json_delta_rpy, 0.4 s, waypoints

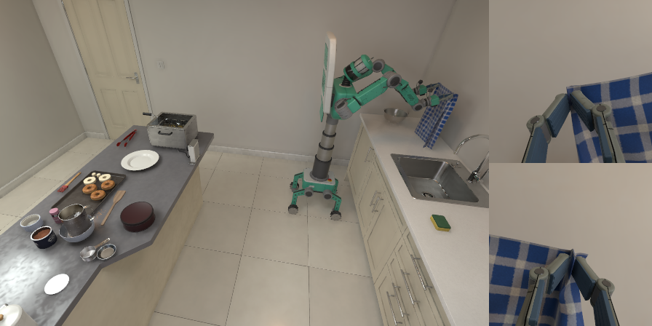R 763 -131 459, 91 0 42, 0 -100 0, 5. L 763 107 459, 91 0 42, 0 -100 0, 4. Base. Camera -382 -2172 1107, -15 80 -58, 98 19 1

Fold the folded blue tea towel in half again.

{"right": {"position": {"x": 0.0, "y": -0.2, "z": 0.1}, "rotation": {"roll": -0.1, "pitch": 0.0, "yaw": 0.0}, "grip": 0.00}, "left": {"position": {"x": 0.0, "y": 0.1, "z": 0.1}, "grip": 0.05}, "base": {"forward": -0.2, "left": -0.1, "turn_left": 0.0}}
